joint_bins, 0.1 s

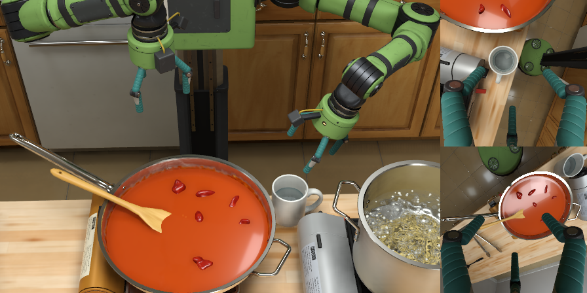R joints 110 24 -75 92 -69 111 -106, 433 -73 1301, 0 0 -100, 0 100 0, 102. L joints 71 67 -64 110 -76 87 -1, 427 237 1116, -2 -37 -93, -69 -67 29, 102. Torso joints 854. Camera 1436 43 2192, -69 0 -72, 2 100 -1

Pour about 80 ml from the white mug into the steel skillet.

128 128 128 128 128 128 128 255 139 121 114 127 124 127 143 255 127
